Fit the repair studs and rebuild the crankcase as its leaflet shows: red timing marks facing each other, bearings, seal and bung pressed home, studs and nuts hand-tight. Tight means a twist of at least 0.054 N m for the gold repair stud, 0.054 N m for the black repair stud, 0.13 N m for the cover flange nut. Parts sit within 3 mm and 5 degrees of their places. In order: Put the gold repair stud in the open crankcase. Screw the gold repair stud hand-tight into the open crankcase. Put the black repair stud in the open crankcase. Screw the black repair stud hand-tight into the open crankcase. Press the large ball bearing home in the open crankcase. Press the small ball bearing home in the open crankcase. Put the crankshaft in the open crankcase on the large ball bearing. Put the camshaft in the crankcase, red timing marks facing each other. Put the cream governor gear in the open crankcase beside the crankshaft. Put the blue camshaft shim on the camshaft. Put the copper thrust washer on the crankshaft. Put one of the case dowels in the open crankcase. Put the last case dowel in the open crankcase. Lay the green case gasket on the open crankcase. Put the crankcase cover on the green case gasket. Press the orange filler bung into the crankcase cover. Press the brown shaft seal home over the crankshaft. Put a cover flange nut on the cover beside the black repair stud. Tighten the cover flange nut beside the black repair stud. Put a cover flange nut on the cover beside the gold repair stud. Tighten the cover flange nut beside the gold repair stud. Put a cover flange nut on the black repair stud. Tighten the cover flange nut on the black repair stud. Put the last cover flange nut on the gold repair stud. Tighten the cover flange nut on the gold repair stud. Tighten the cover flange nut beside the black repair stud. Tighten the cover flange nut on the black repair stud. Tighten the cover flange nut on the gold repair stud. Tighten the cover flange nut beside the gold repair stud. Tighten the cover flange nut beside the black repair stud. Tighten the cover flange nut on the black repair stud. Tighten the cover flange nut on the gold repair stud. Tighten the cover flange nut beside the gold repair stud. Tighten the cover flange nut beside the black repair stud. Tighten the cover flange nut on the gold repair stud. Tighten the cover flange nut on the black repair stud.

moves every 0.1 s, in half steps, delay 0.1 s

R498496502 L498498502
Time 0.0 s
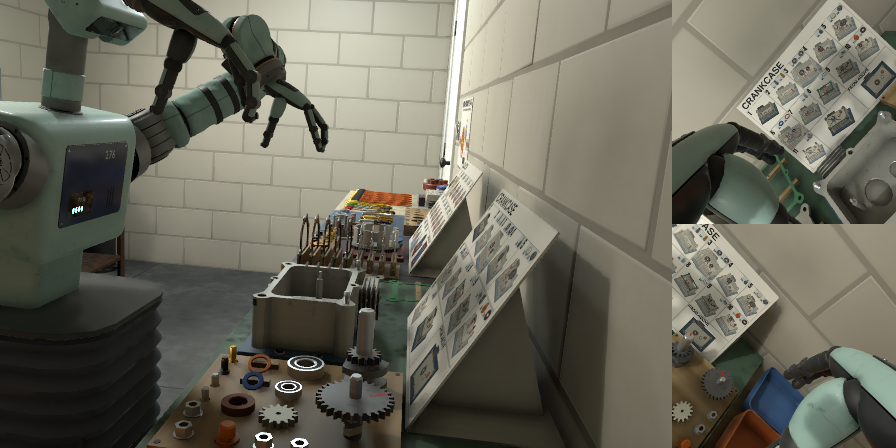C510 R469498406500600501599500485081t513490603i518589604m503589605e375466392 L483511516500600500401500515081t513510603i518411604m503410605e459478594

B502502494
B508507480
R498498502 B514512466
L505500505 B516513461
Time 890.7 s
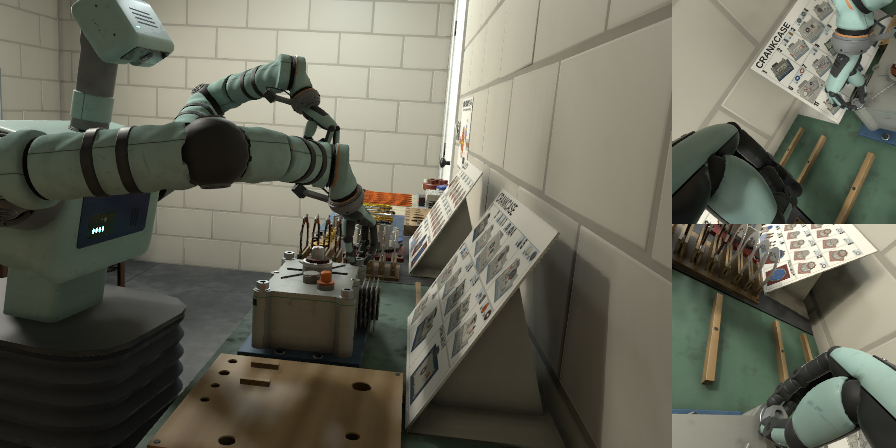C510 R515563524500600501575500566008t513530604i518549605m503552605e463510443 L494521573500600500410500544000t518463567i514460605m505463562e419495630

Rt505535480i498476487m501485493
R498498498500500500500t503528486i497481491m500488495
R498498496t503526487
Rt499520490i499490495
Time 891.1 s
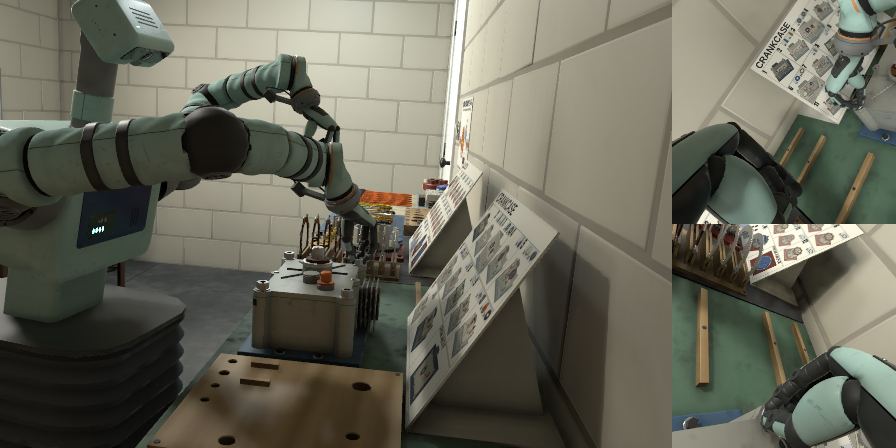C510 R514563524499600501579500561000t517536602i518540603m503548605e462508444 L494521573500600500410500545000t518463567i514460605m505463562e419495630

Rt498516492i498490495
Rt499507497i499490495m502489495
Rt503500501i501498499m502492497
R499502488t503495503i501504503m501496499
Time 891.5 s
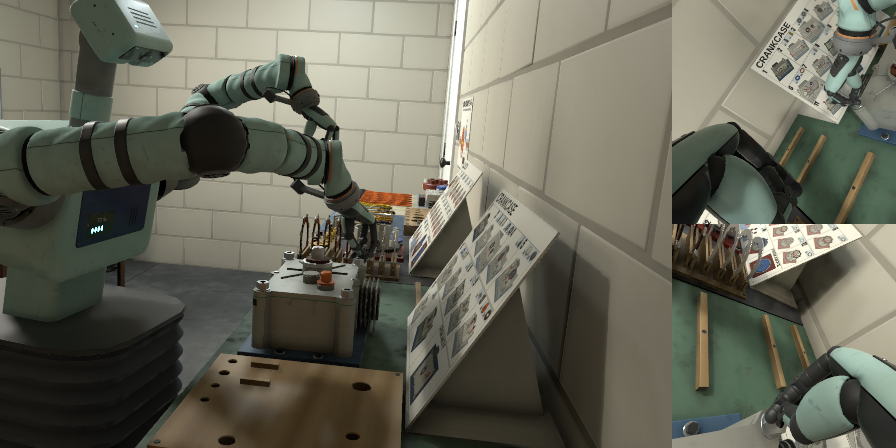C510 R515563525499600501579500561000t511549597i516533599m502547604e462508444 L494521573500600500410500544000t518463567i514460605m505463562e420495630

R495494486t502486506i501511505m501502501
R495492488t501477507i500515504m501508501
R497498490t501475507i500516503m501509500
Rt501479505i500512501m501507500
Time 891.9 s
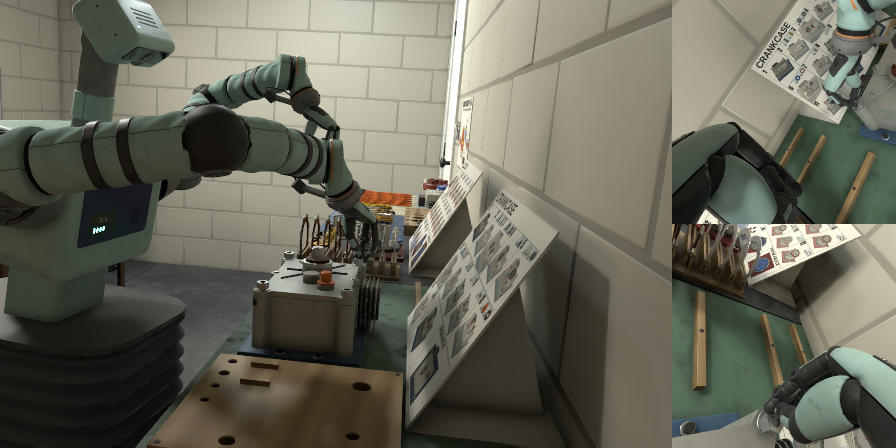C510 R515561524500600501579500561000t512542600i519545604m502550605e462507444 L494521573500600500410500544000t518463567i514460605m505463562e419495630

Rt500487502i499507500
Rt500495500
hold
hold
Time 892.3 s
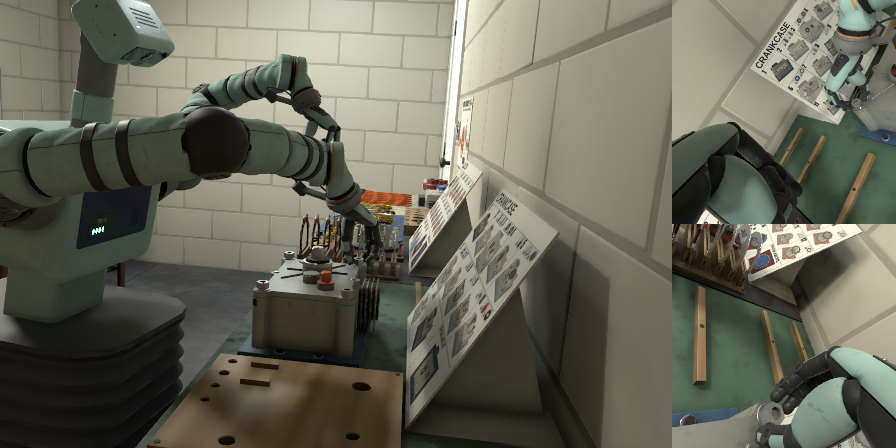C510 R515563524499600501579500561022t513522604i518557605m503556605e462508444 L495521572500600500410500544000t518463567i514460605m505463562e419495630

R492492501
hold
hold
hold
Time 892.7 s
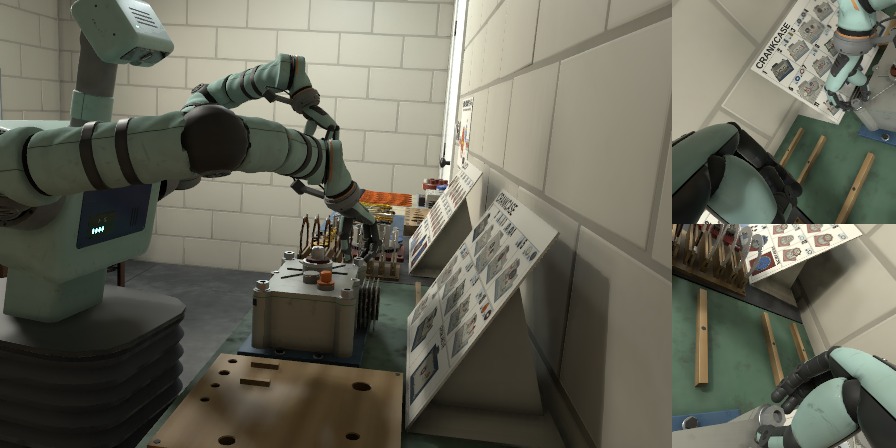C510 R514562524499600500579500561022t513522604i518557605m503557605e462508444 L494521572500600500410500544000t518463567i514460605m505463562e419495630

hold
R496498498500466500500
R496500498500434500500
R500500496500424500500
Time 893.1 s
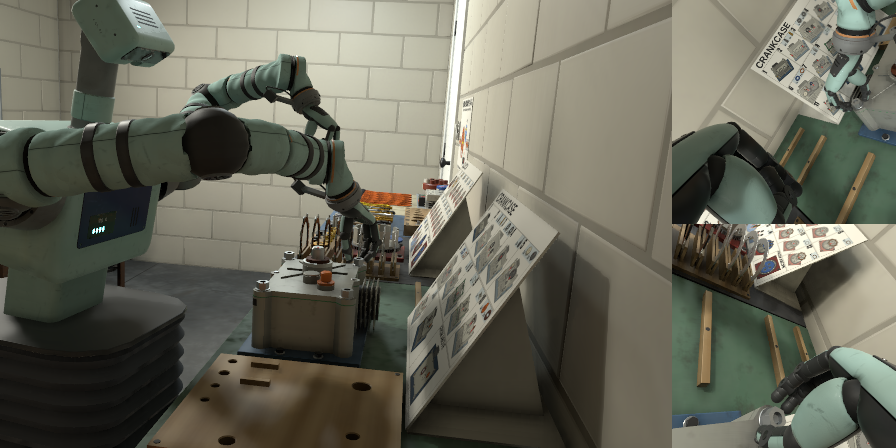C510 R514562524499600500572501569022t513522604i518557605m503557605e463510443 L494521573500600500410500544000t518463567i514460605m505463562e419495630

R500500496500428500500
R498500498502454500500
hold
hold
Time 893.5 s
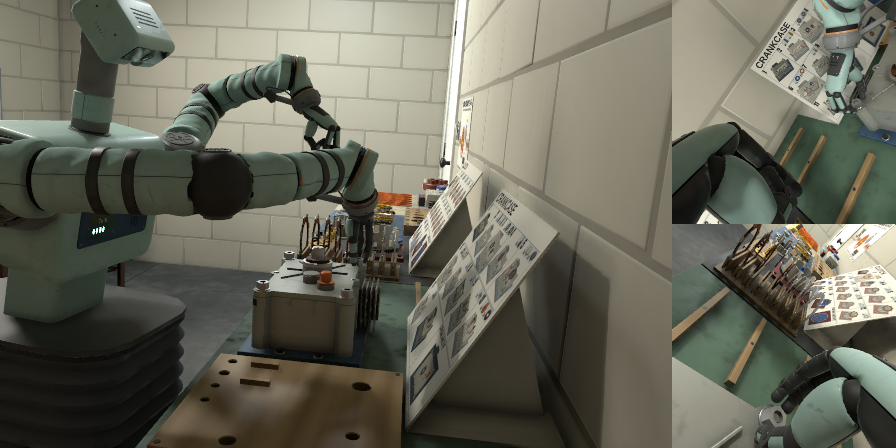C510 R515563524499600500532500595022t513522604i518557605m503557605e464522444 L495521572500600500410500544000t518463567i514460605m505463562e419495630

hold
hold
hold
R500498498
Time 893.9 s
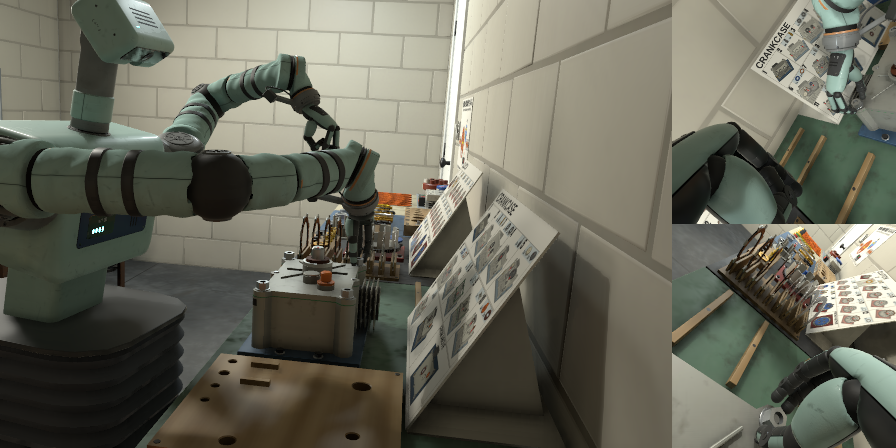C510 R515563524499600500531500595022t513522604i518557605m503557605e464522444 L494521572500600500410500544000t518463567i514460605m505463562e419495630

R500500496
R500498496
hold
hold
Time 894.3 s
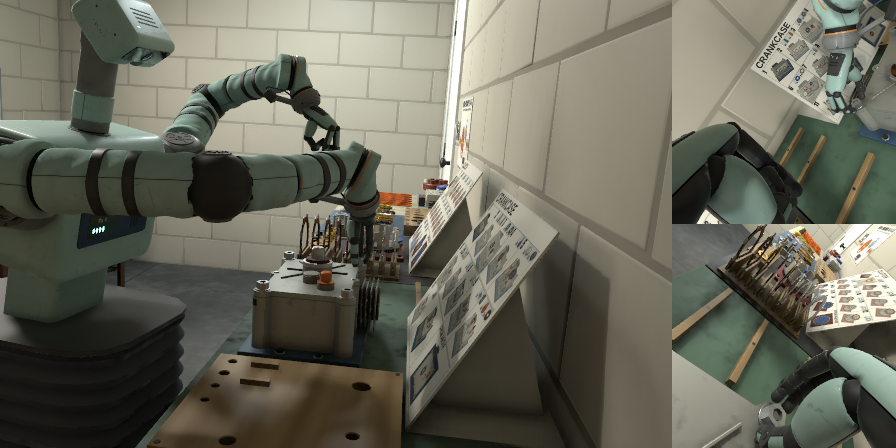C510 R515563524499600500531500595022t513522604i518557605m503557605e464522444 L494521573500600500410500544000t518463567i514460605m505463562e419495630

hold
R496498496500502500500t500504501i500497501m500495500
R496498496500510500500
R498498498500538498500t500505500i500496500m500495500
R498498500500568498500t500506500i500493500m500501500
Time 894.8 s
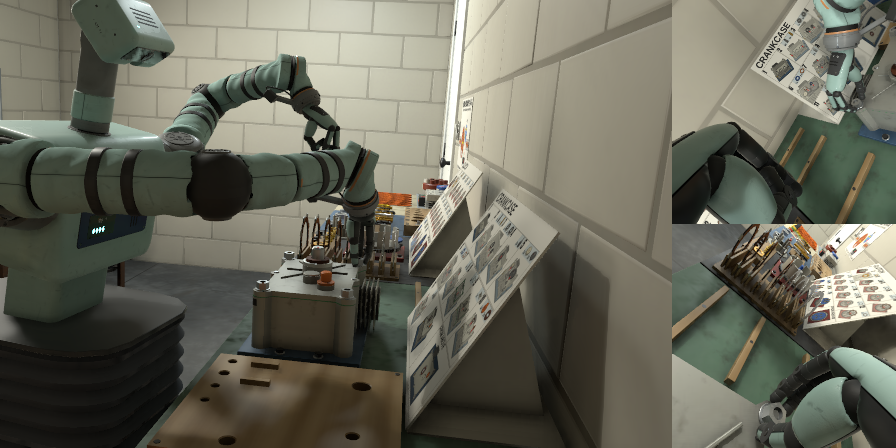C510 R515563523499600500538500592017t513525605i518555606m503553606e464522444 L494521572500600500410500544000t518463567i514460605m505463562e419495630

R496500498500582500500t500506500
R496500498500586500500i500494500e490424531
R498500500500586500500t502516495i499489496m501491498
R498502500500582500500t504530485i499479490m501485495
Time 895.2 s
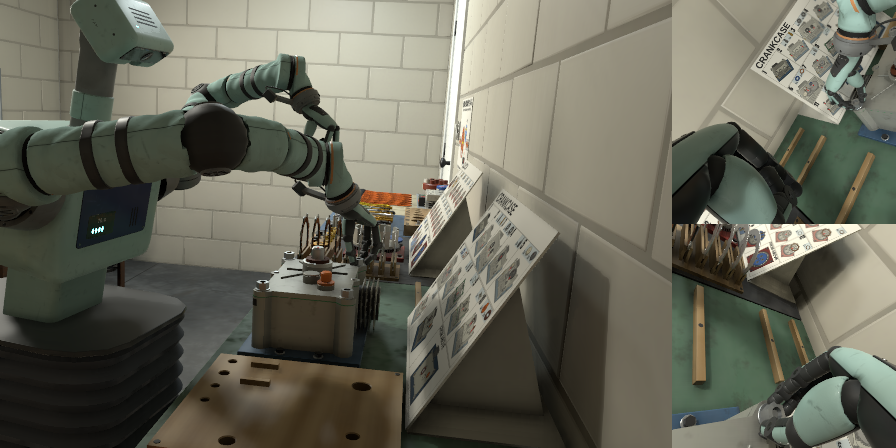C510 R515563524499600500585501553012t512528605i518551606m503554605e462507445 L494521572500600500410500544000t518463567i514460605m505463562e419495630

R500502498500552498500t506534481i498476488m501484494
Rt502527485i499481491m500487495
R501506490t501524487i500484492
R500502496500500500500t502512494i499489494m500491496
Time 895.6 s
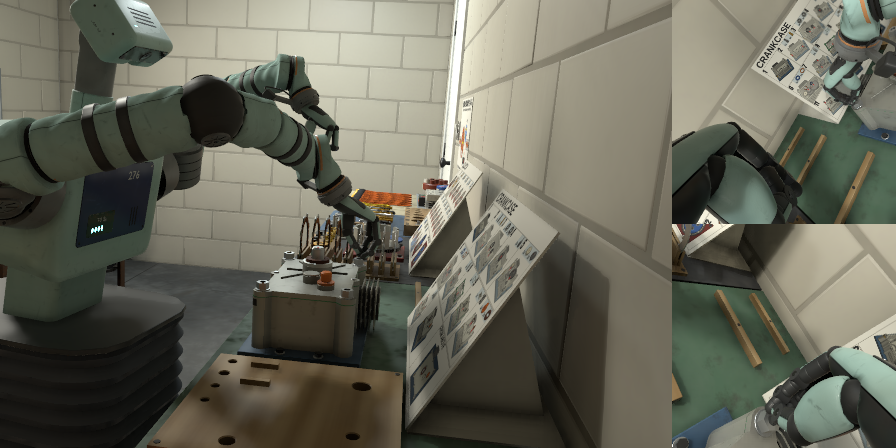C510 R515561524501600501597499524000t513549596i518539601m503544603e460499452 L494521573500600500410500544000t518463567i514460605m505463562e419495630

Rt502501500i499497499m501498500
Rt502497503
Rt502498502
R494496500i499496498
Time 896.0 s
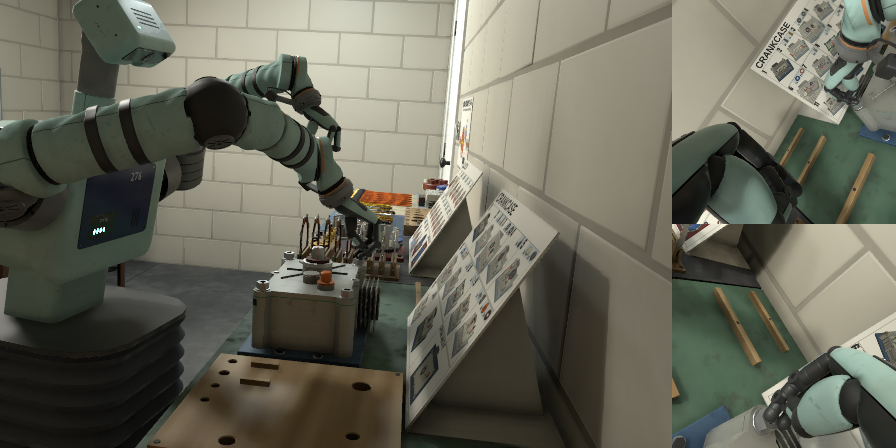C510 R516561524501600501597499524000t513555594i517534600m503539601e460499453 L495521572500600500410500544000t518463567i514460605m505463562e419495630

Rt500477510i501513506m500508504
Rt500475511i501515507m500509504
R498496498t501472509i501520505m499514504
R498496498t502479504i500516502m500514502
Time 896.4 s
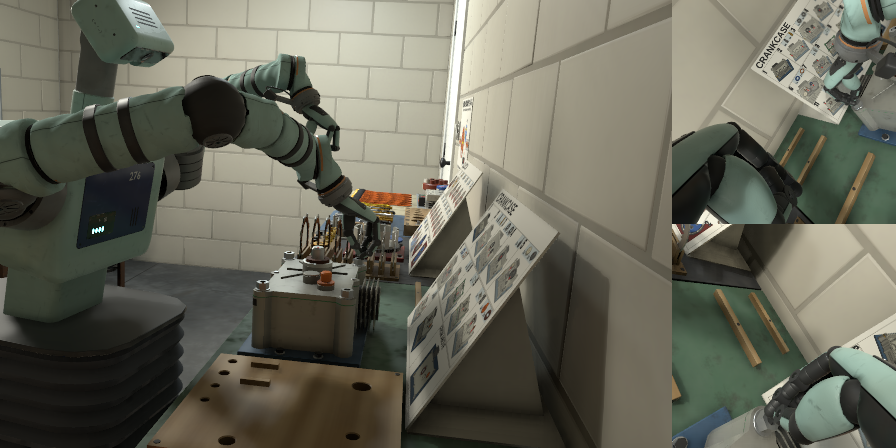C510 R515560524501600501597499524000t511539602i518543604m503546604e460499453 L494521572500600500410500544000t518463567i514460605m505463562e419495630

Ri500511500
Rm501505500
hold
R496494498
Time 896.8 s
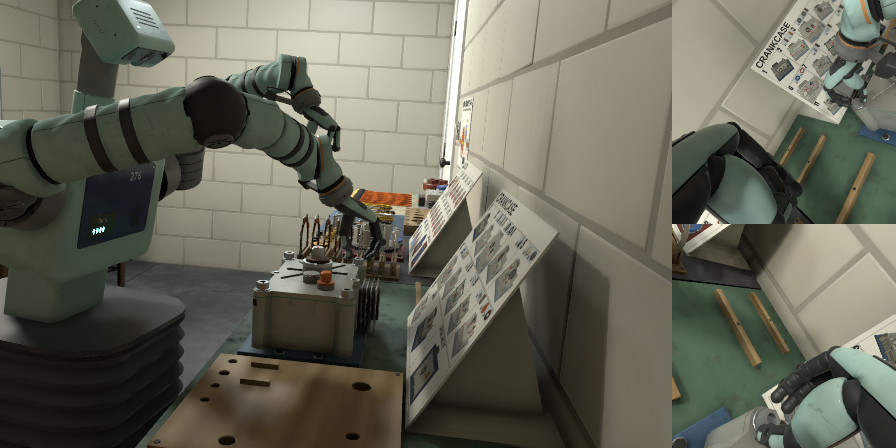C510 R515561524501600501597499524022t513523604i518557605m503557605e460499453 L495521573500600500410500544000t518463567i514460605m505463562e419495630

hold
hold
R496496500
hold
hold
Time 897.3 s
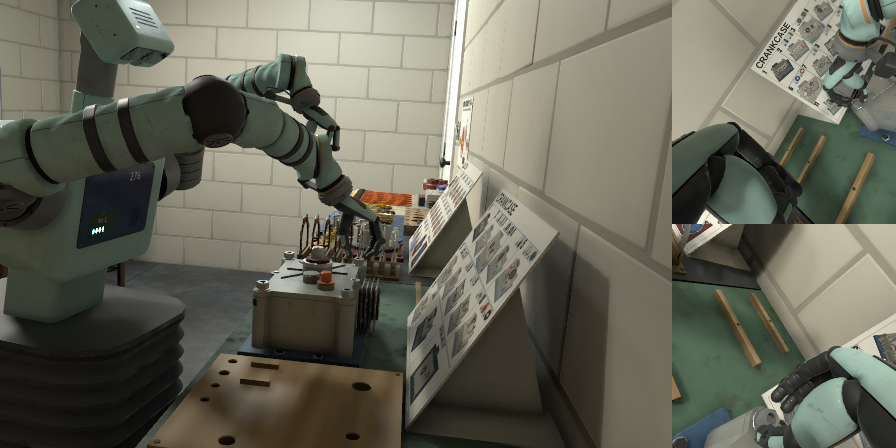C510 R515560524501600501597499524022t513522604i518557605m504557605e460499453 L494521573500600500410500544000t518463567i514460605m505463562e419495630

hold
R496500496500466502500
R496506494498434502500
R499510492500424500500
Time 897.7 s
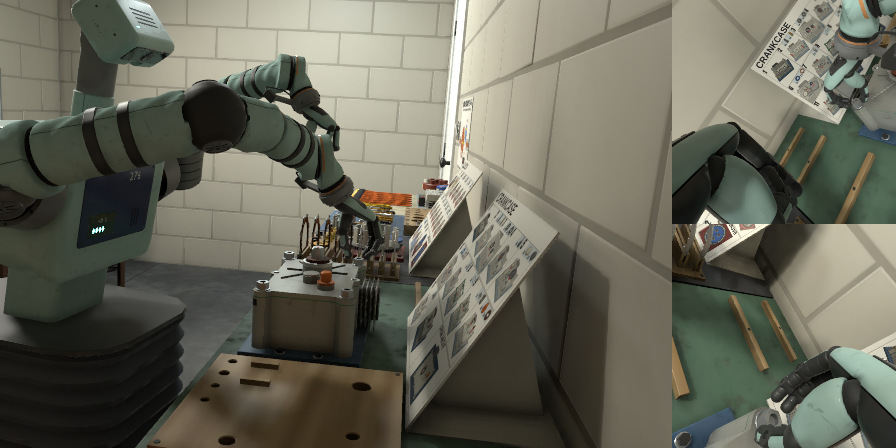C510 R515561524500600500591500541022t513522604i518557605m504557605e460500450 L494521573500600500410500544000t518463567i514460605m505463562e419495630

R500510494502428500500
R500506496502456500500
hold
R494496500500498500500
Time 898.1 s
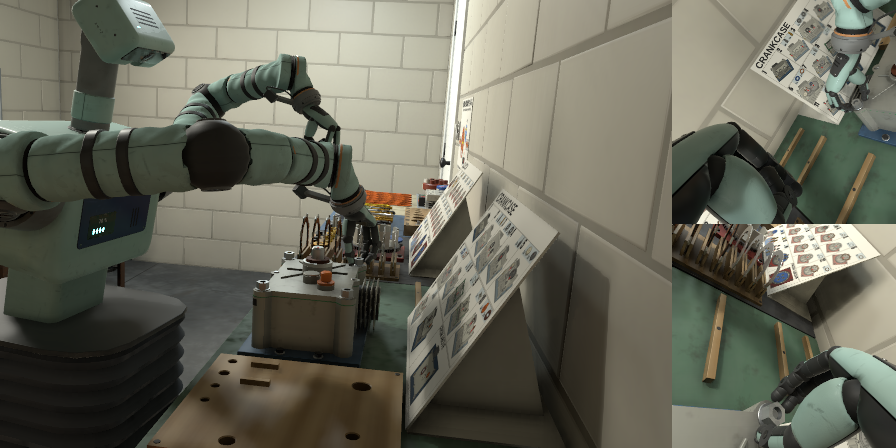C510 R515563523499600500568500574022t513522604i518557605m504557605e463512442 L495521572500600500410500544000t518463567i514460605m505463562e419495630

hold
R498498498t500503500i500499500m500498500
R500498498500502500500t500505500i500493500m500496500
R498498498500510500500i500495500m500496500
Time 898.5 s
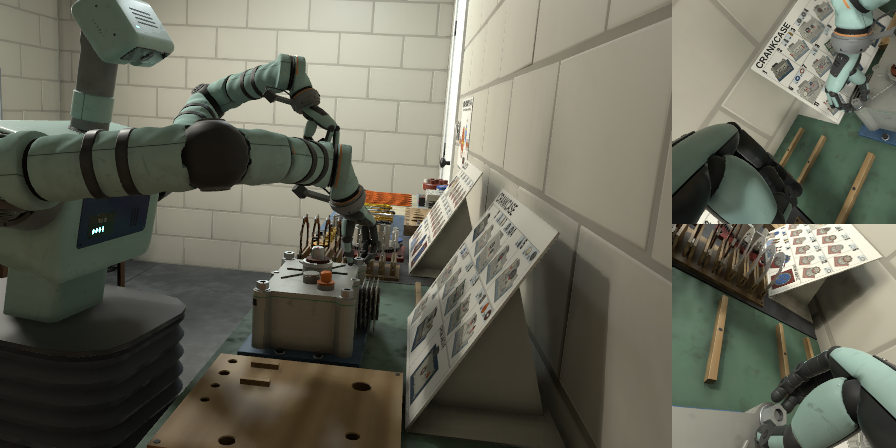C510 R515563524499600500568500574021t513523604i518557605m504556605e463512442 L494521573500600500410500544000t518463567i514460605m505463562e419495630

R496498498500548500500t500504500m500496500
R496498500500588500500t500504500i500496500m500496500
R496498500500606500500t500501500i500499500m500499500e481432581
R498498500500602498500t502515495i499490497m500495498
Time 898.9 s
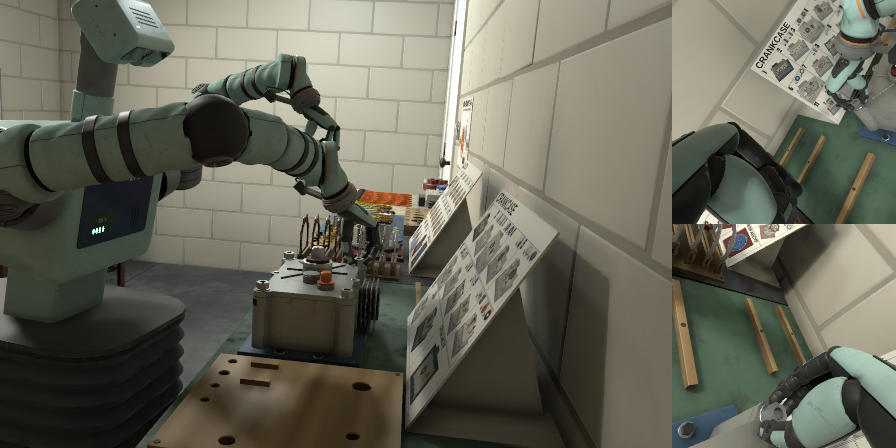C510 R515563524499600501593501536013t513527605i518552605m504553606e462504447 L494521572500600500410500544000t518463567i514460605m505463562e419495630

R500498498500564498500t504530486i498480491m500488495
R498498496500524498500t505537478i498475487m501484493
Rt504532480
R499510490498500502500t503526483i501482490
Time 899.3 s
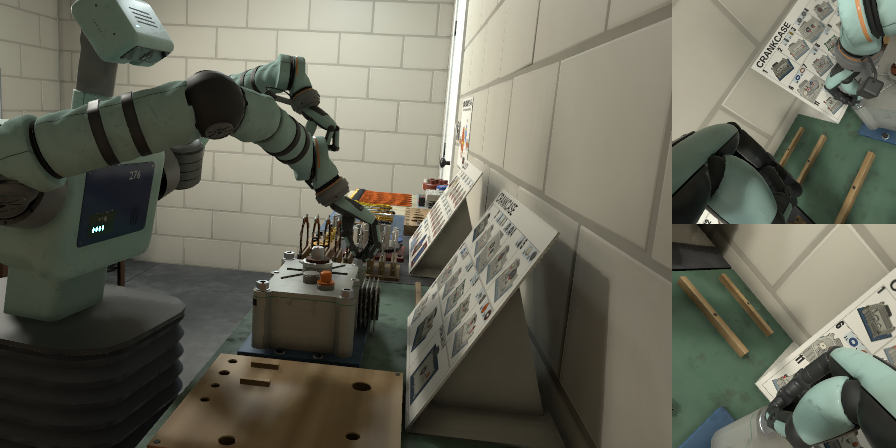C510 R515561524501600501600499497000t513550595i517540600m504544602e458496460 L494521573500600500410500544000t518463567i514460605m505463562e420495630

Rt504510494i499488494m500494497
R498498500500500500500t501495505i500499501m500502503 L500498500
Rt501493507m500505505
R498496500t502495505m500504504 L496496500
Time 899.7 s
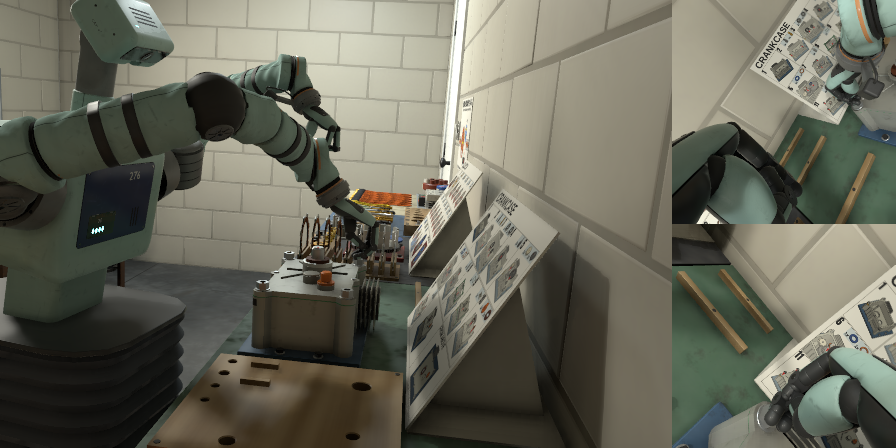C510 R515562524500600501600500498000t513558590i517533598m504537598e458497460 L494521572500600500410500544000t518463567i514460605m505463562e419495630

Rt503499502i500498499m500502503
Rt503501500
Rt500475511i501514507m499509506
Rt500474512i501515507m499511507
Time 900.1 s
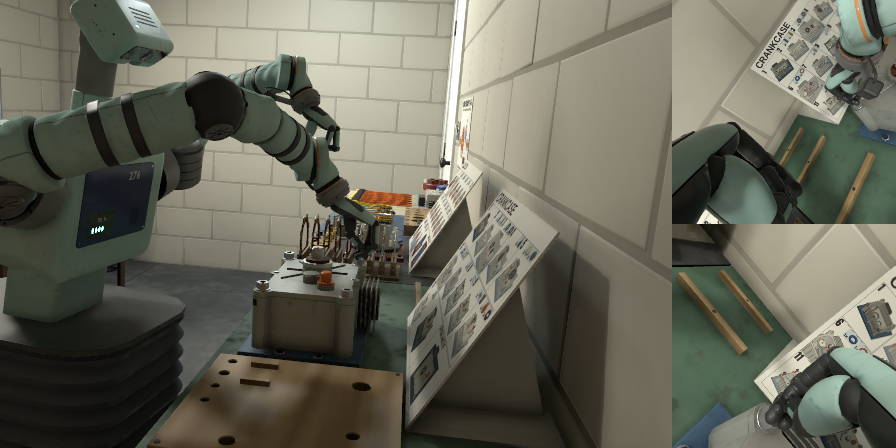C510 R515562524500600501600500498000t511556593i516533598m504538598e458497460 L494521572500600500410500544000t518463567i514460605m505463562e419495630

Rt500476510
Rt502483504i500512503m501509503
R500508500t502486502i500512501m500511501
R498506500m500510501
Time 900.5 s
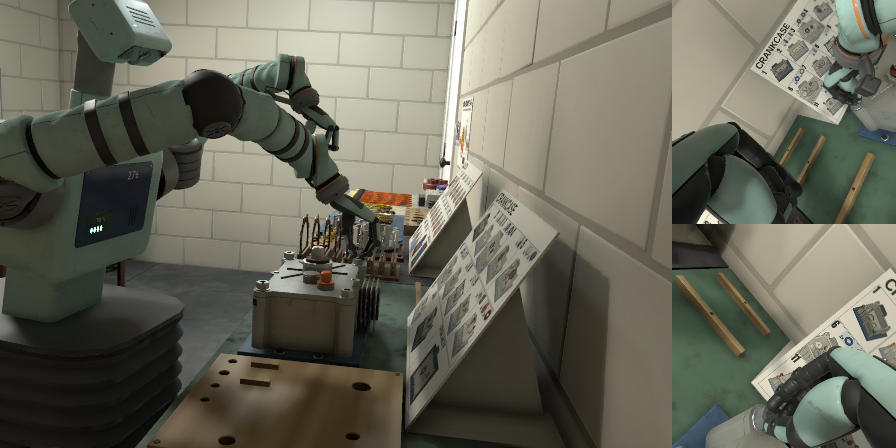C510 R515561524501600501600499498006t512530604i517549605m503549604e458496460 L494521572500600500410500544000t518463567i514460605m505463562e419495630

Ri500506500m501506500
hold
R494492498m501500500
hold
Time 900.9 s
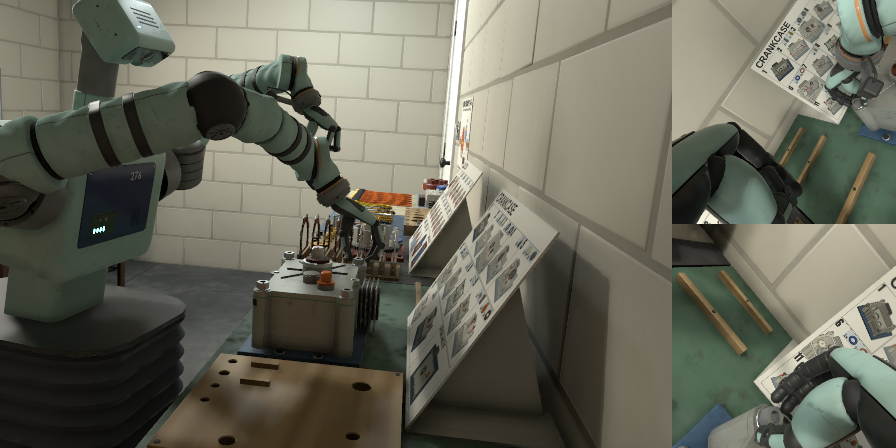C510 R515562524500600501600500498022t513522605i518557605m504557605e458497460 L495521572500600500410500544000t518463567i514460605m505463562e419495630

hold
hold
R500498498
hold
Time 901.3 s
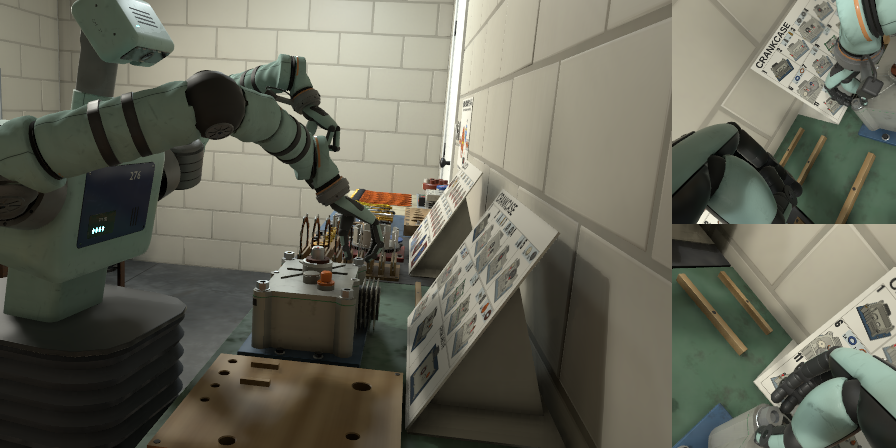C510 R515562524500600501600500498023t513522605i518557605m504557605e458496460 L494521573500600500410500544000t518463567i514460605m505463562e419495630

R498498498
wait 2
R498500498500460500500
R498502496500420500500
R498506494500408500500
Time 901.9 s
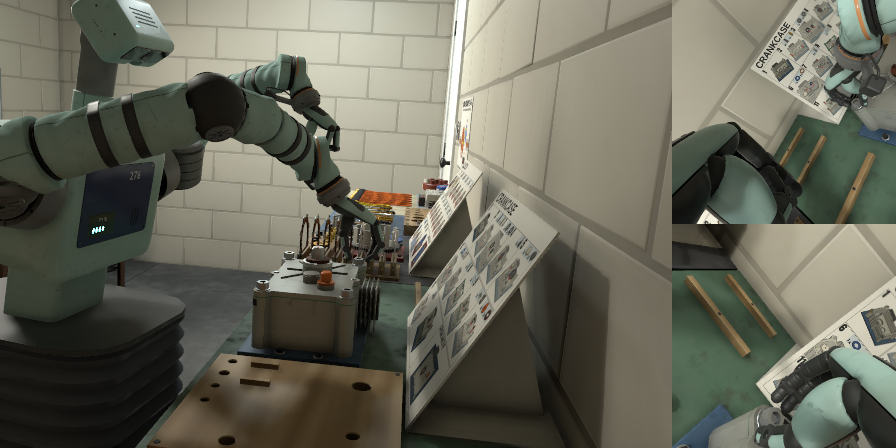C510 R515562525500600500599500510023t513522605i518557605m504557605e459498457 L494521573500600500410500544000t518463567i514460605m505463562e419495630

R498506494502412500500
R498502496502446500500
R498498498502482500500
hold
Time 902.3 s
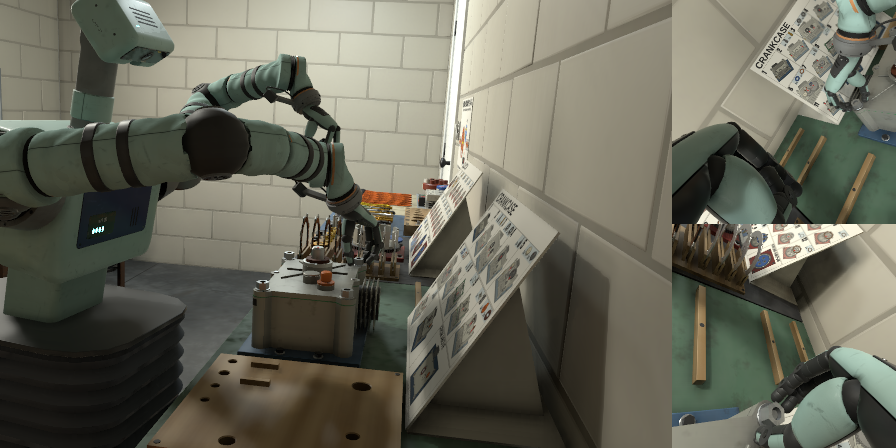C510 R515563523500600500578500563023t513522605i518557605m504557605e462509444 L495521572500600500410500544000t518463567i514460605m505463562e419495630

hold
hold
hold
R496500498500464500500
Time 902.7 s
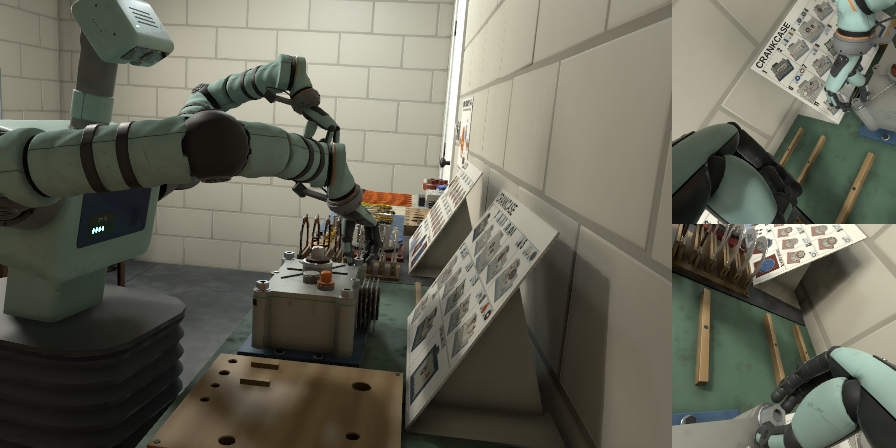C510 R515563524499600501577500564023t513522605i518557605m504557605e462509444 L494521573500600500410500544000t518463567i514460605m505463562e419495630

R496500498498428500500
R498498496500416500500
R500498496502414500500
R498498498502416500500
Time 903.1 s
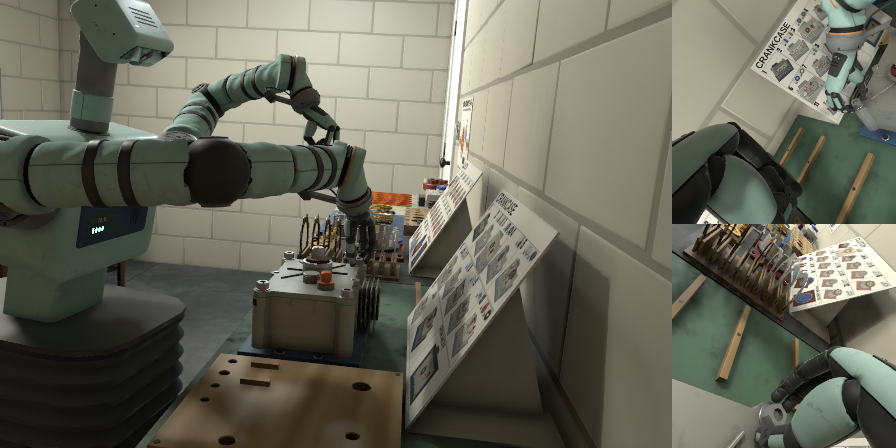C510 R515563524499600499543501590022t513522605i518557605m504557605e464519443 L494521572500600500410500544000t518463567i514460605m505463562e419495630

R496498498500422500500
R496500498500450498500
hold
hold
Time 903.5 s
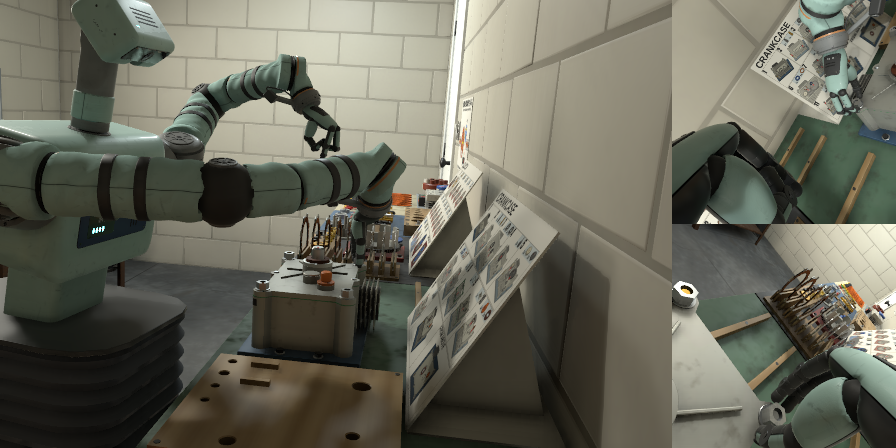C510 R515563523499600500491500600023t513522605i518557605m504557605e464526455 L494521573500600500410500544000t518463567i514460605m505463562e419495630

hold
R500500498500502500500t500504500i500498500m500497500
R500498500500512500500t500506500i500496500m500495500
R498498500500550500500t500506500m500495500
